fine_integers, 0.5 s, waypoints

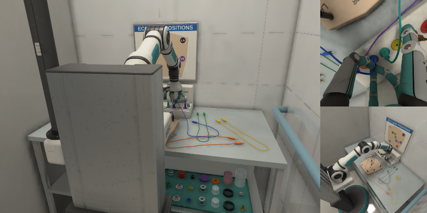R 752 -15 83, 1 0 -100, 100 0 1, 2, tips 0 -9 133, 97 -31 142, 6 8 134, -5 6 133, -96 -31 142. Base. Camera -580 -251 570, 91 23 -35, 23 -97 -3
75226,-1464,8296,22215,22126,113,167,0,-912,13271,9677,-3119,14166,563,808,13360,-476,584,13297,-9575,-3112,14171,0,0,0

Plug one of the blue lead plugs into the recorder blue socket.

75111,-1380,7872,22272,22176,11,0,0,710,11929,9131,-2948,14390,-438,-590,12095,432,-619,12047,-8876,-2852,14484,9,-3,0
